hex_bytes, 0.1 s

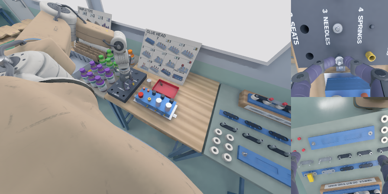R 613 296 -60, 0 100 0, -72 0 70, 126, tips 0 -74 146, 0 74 147. L -118 543 456, 0 100 0, 52 0 86, 12, tips 0 14 146, 0 -14 146. Base. Head 44 55. Camera 571, 0 82 57, 100 0 0

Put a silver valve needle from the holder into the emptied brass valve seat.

8008008008008008000008008008008008008008018027CE800800800FFF800800800800800800800800800800800
